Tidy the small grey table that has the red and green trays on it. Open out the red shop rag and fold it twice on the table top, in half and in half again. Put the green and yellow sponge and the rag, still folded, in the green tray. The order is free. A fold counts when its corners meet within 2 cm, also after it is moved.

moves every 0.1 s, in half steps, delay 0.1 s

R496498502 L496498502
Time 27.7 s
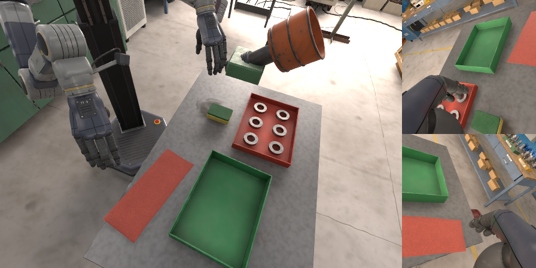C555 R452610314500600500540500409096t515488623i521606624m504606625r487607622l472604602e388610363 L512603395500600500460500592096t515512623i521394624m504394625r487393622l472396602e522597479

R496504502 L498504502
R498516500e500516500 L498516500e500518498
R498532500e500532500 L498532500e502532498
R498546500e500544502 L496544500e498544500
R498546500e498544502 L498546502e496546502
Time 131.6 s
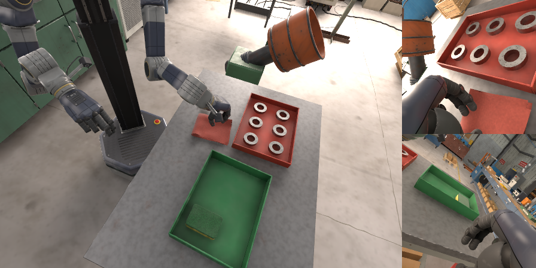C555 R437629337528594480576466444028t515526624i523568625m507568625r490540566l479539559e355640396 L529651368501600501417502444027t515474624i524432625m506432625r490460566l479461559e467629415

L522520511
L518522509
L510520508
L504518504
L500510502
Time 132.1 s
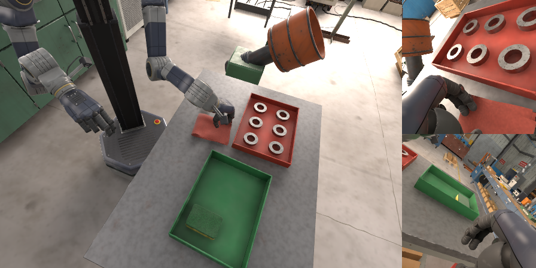C555 R437629337528594480576466444028t515526624i523568625m507568625r490540566l479539559e355640396 L534656371501600501417502444027t515474624i524432625m506432625r490460566l479461559e468630417

hold
hold
L494500500500516500500
L488500500500532500500
L486500502500536500500
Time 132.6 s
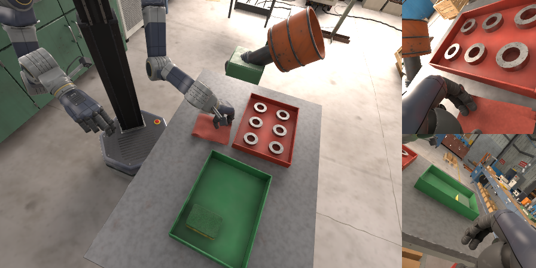C555 R437629337528594480576466444028t515526624i523568625m507568625r490540566l479539559e355640396 L534658370501600501414502448027t515474624i524432625m506432625r490460566l479461559e468631418

L488500502498536500500
L488500500498536500500
L486500500500536500500
L486500500500536500500
L486500502500534500500
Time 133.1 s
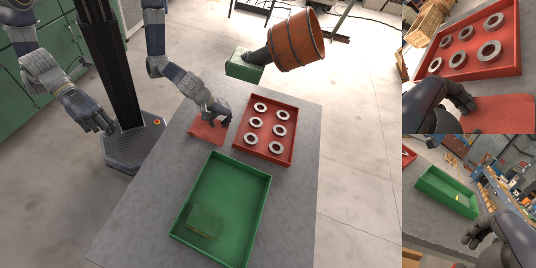C555 R437629337528594480576466444028t515526624i523568625m507568625r490540566l479539559e355640396 L530658370502600500402502481027t515474624i524432625m506432625r490460566l479461559e465636428

L486500502500534500500
L486500500500536500500
L484500501500536500500i501500500
L482500503500536502500
L482500503500536502500
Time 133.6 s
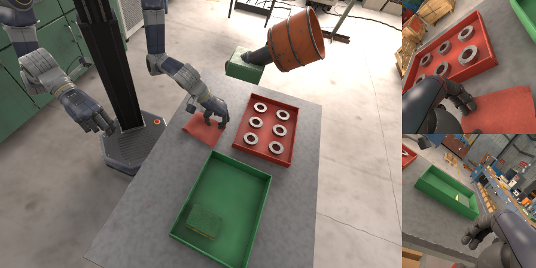C555 R437629337528594480576466444028t515526624i523568625m507568625r490540566l479539559e355639396 L526658370502600500402502518027t515474624i524432625m506432625r490460566l479461559e463640439

L480500501500536500500
L480500501498536500500
L480500501498534500500i499501499
L480500503500534500500
L480500501500536500500i499501500
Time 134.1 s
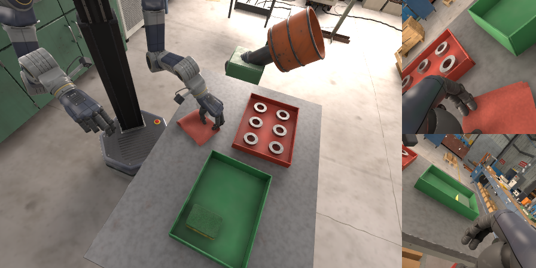C555 R437629337528594480576466444028t515526624i523568625m507568625r490540566l479539559e355639396 L520658370502600499413502550027t515474624i524432625m506432625r490460566l479461559e462642446

L480500501500536500500i500499500
L478500503500536500500t500494499i500502500m500503499r500500499l500500499
L478500503500536500500t501488497i499505499m500505498r500500497l500500497
L476500501500536502500t501487497i499506499m500506498l501500497
L476500501500536502500t500493499m500503500r500500497
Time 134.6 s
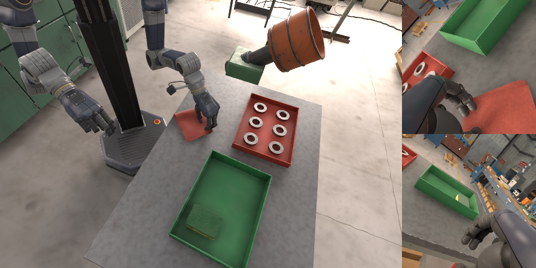C555 R437629337528594480576466444028t515526624i523568625m507568625r490540566l479539559e355639396 L515658370502600498433502574019t515468623i523434625m506435624r490460565l479461558e461642450

L476498501500536500500t499510502i501496501m500495502r500500502l500500502
L476498501500534500500t499513503i501494502r500500502
L476500501500534500500i501494501
L476500501500536500500t500504501i501497501r500500501l500500501
L476500501500536500500
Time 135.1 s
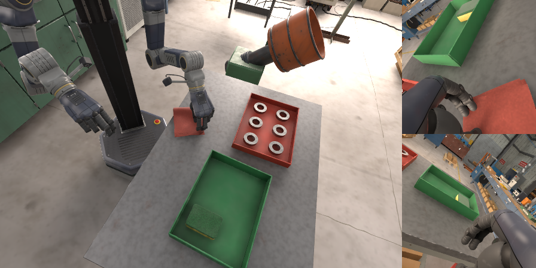C555 R437629337528594480576466444028t515526624i523568625m507568625r490540566l479539559e355639396 L509657370501600498461502592026t515473624i524431626m506432625r490460565l479461559e461642452

L474500501500536502500
L474500501500536502500
L474502501500536500500i500501499
L472500501500536500500
L472500501500536500500
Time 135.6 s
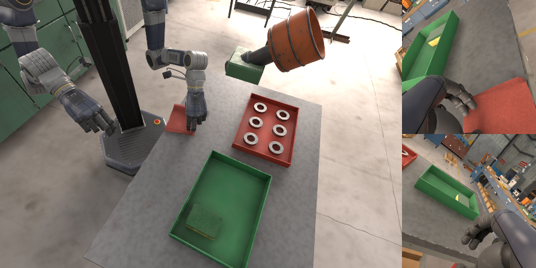C555 R437629337528594480576466444028t515526624i523568625m507568625r490540566l479539559e355639396 L502658370500600498495502600028t515474625i524431626m506432625r490460566l478461559e462642450

L472500501500536500500i500501500
L472500501500536500500
L472500501500534500500i499501500
L472500501500534500500
L474500501502534500500
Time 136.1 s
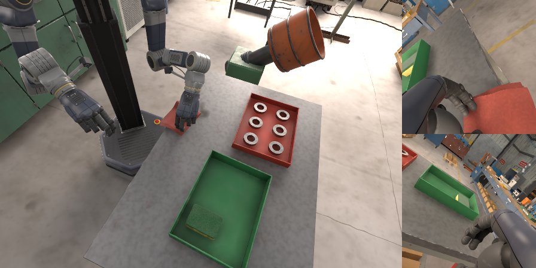C555 R437629337528594480576466444028t515526624i523568625m507568625r490540566l479539559e355639396 L494658369500600498529502596027t515475625i524432625m506432625r490460566l478461559e463642448

L484500501500522500500
hold
hold
hold
hold
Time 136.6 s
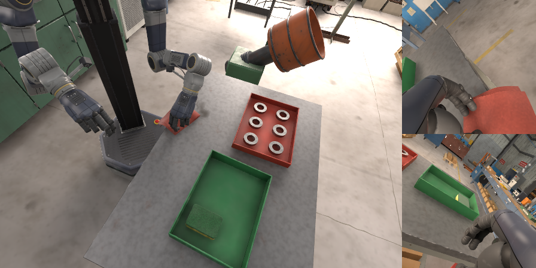C555 R437629337528594480576466444028t515526624i523568625m507568625r490540566l479539559e355639396 L491658369499600498544502590027t515474625i523432625m506432625r490460566l478461559e464641446

Li501501501
hold
hold
hold
Li500500499
hold
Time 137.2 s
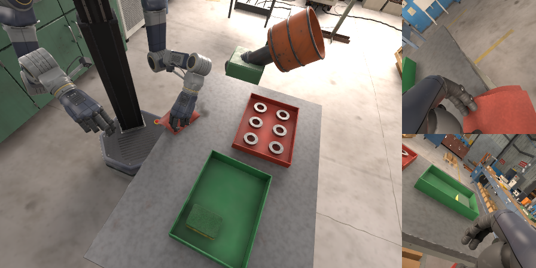C555 R437629337528594480576466444028t515526624i523568625m507568625r490540566l479539559e355639396 L491657369499600498544502590027t515475625i524433626m506432625r490460566l478461559e464641446

hold
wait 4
Li499500500
hold
hold
L500502502496500502500
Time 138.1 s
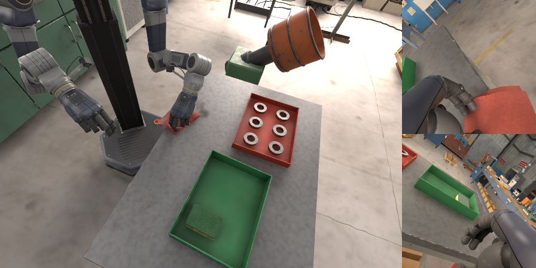C555 R437629337528594480576466444028t515526624i523568625m507568625r490540566l479539559e355639396 L491658369499600498544502590027t515474625i523432625m506432625r490460566l478461559e464641446

L500502500492502504500
L500502494494510504500
L499502484498520502500
L499504478500524500500
L497504476500526500500
